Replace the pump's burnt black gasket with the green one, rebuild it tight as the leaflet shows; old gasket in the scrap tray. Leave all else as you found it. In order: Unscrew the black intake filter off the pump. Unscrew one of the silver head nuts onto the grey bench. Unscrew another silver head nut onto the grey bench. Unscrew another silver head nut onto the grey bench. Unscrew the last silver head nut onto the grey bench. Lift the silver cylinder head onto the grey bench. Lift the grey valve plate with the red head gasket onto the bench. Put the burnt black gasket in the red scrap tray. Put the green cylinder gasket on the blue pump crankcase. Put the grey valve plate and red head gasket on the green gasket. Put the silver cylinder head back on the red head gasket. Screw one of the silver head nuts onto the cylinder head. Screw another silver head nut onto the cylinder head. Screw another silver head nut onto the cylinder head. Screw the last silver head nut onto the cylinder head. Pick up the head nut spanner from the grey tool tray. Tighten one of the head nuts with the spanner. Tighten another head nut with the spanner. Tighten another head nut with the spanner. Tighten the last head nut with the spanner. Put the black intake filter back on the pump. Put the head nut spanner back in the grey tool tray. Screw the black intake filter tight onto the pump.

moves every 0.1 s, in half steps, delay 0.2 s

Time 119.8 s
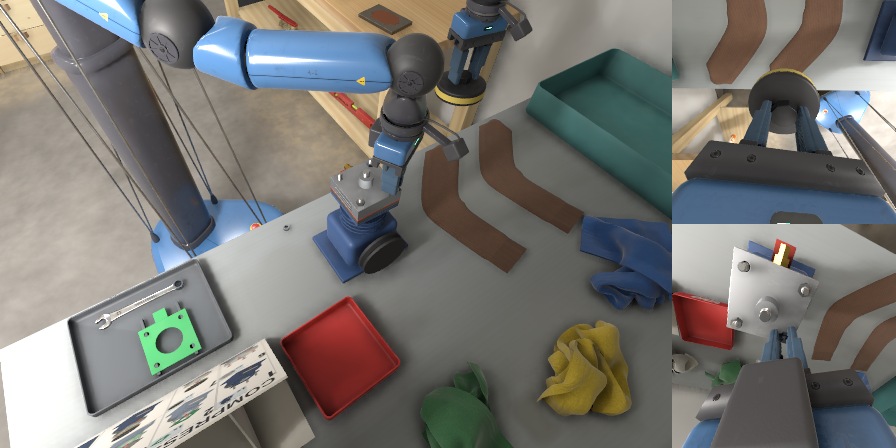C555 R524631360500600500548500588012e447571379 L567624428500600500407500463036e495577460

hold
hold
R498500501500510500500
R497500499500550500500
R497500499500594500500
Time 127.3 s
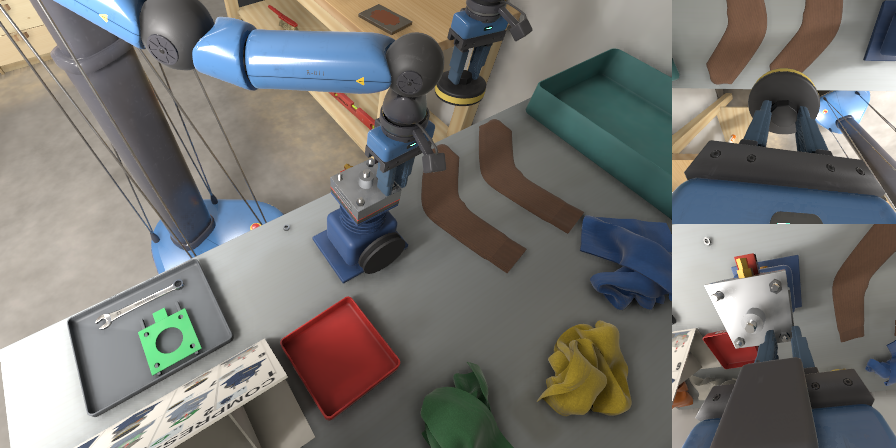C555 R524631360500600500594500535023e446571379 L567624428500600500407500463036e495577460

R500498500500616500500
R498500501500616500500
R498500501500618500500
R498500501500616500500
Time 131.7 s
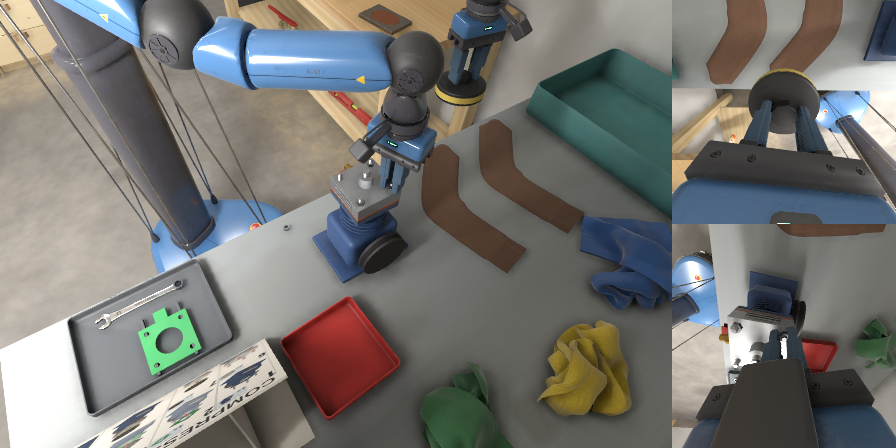C555 R525631360500600500591500458012e447571379 L567624428500600500407500463036e495577460

R498500501500386500500
R498500501500386500500
R498500501500386500500
R498500501500396500500
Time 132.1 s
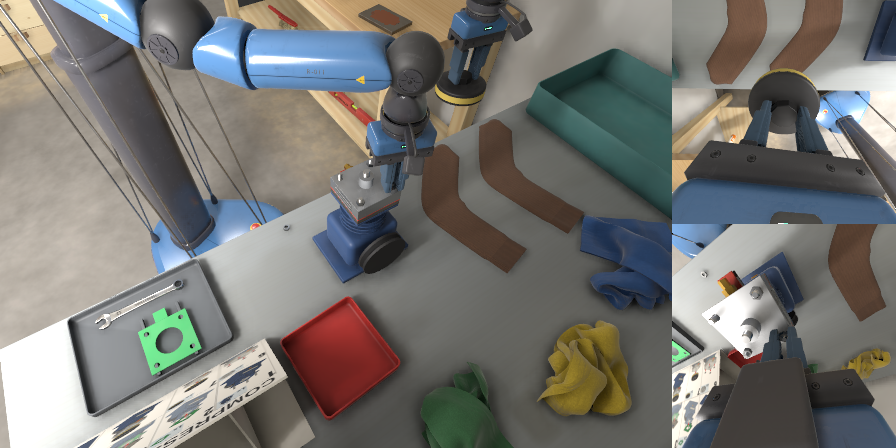C555 R525630360500600500590500543012e447571379 L567624428500600500407500463036e495577460

R498500501500436500500
R498500501500478500500
hold
hold
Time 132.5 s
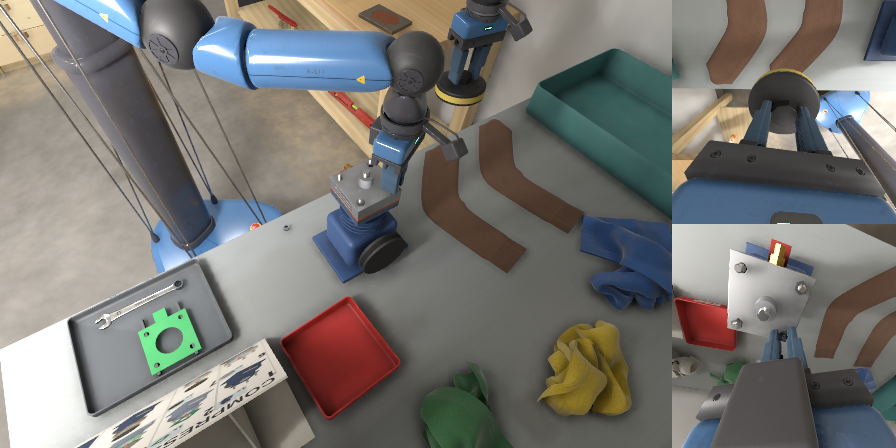C555 R525630360500600500549500587012e447571379 L567624428500600500407500463036e495577460

R498500501500500500511
hold
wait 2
R500498500
hold
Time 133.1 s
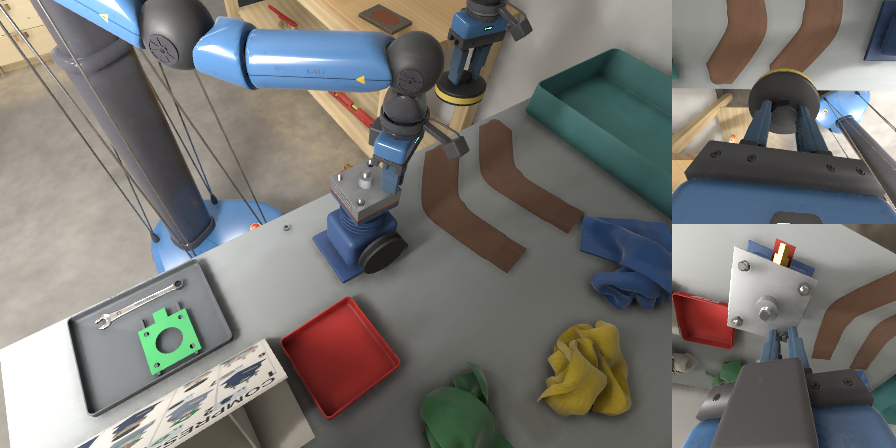C555 R524631360500600500548500587023e447571379 L567624428500600500407500463036e495577460

R500498500500508500500
R499498498500550500500
R500498500500594500500
R500500500500612500500
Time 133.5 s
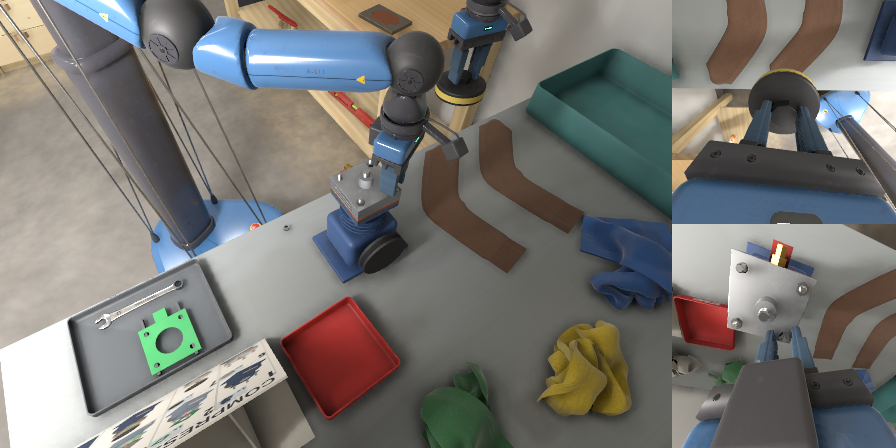C555 R524631360500600500562500578023e447571379 L567624428500600500407500463036e495577460

R498500501500616500500
R498498501500618500500
R498498501500616500500
R500498500500616500500
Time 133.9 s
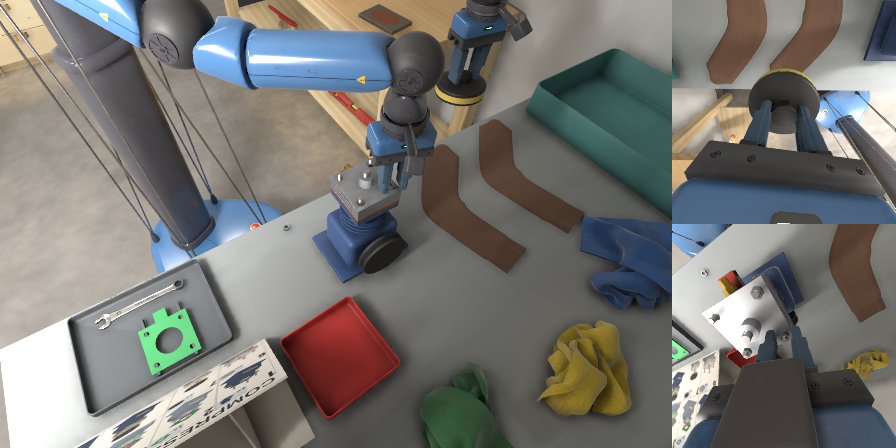C555 R524631360500600500600500501023e447571379 L567624428500600500407500463036e495577460

R500500500500616500500
R500500500500616500500
R497500499500616500500
R497498499500616500500
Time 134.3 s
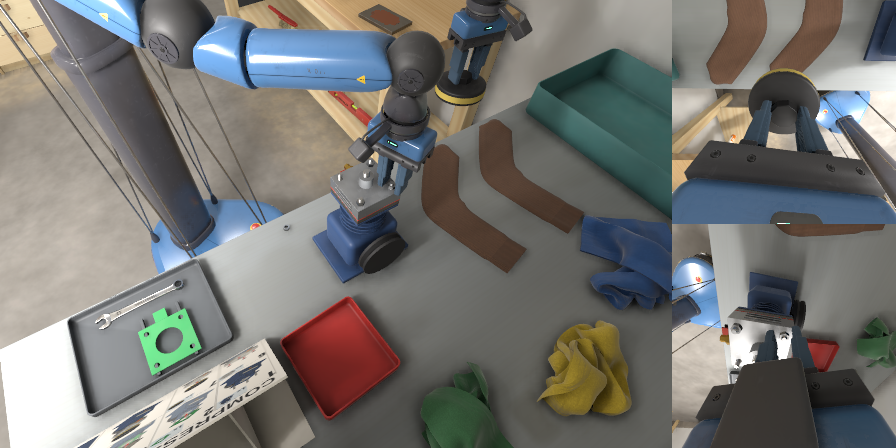C555 R525631360500600500563500423023e447571379 L567624428500600500407500463036e495577460

R498498501500616500500
R500498500500616500500
R500500500500616500500
R500500500500618500500
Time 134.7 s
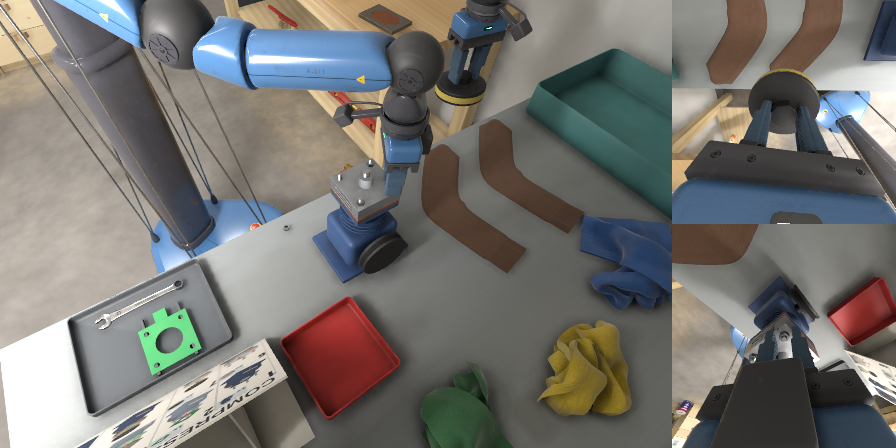C555 R524630360500600500479500402023e447571379 L567624428500600500407500463036e495577460

R498498501500618500500
R498498501500616500500
R498500501500616500500
R500500500499616498500
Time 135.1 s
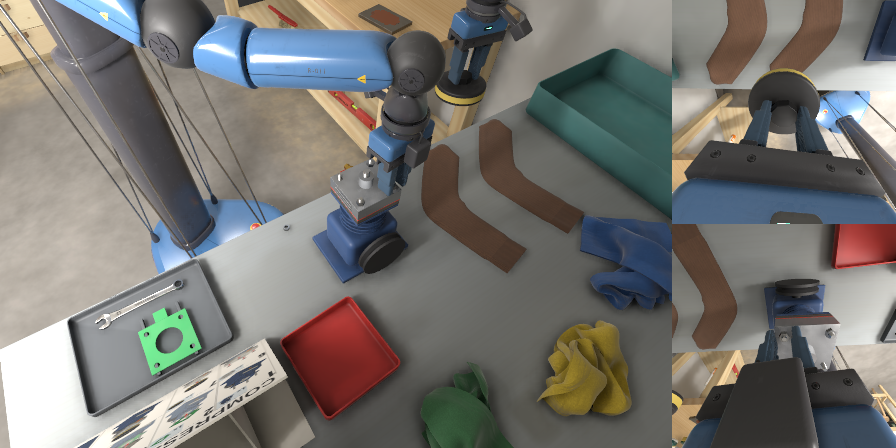C555 R524630360500600500410500456023e447571379 L567624428500600500407500463036e495577460

R500498500499616498500
R498498501502616499500
R498500501502614499500
R499500498500600500500
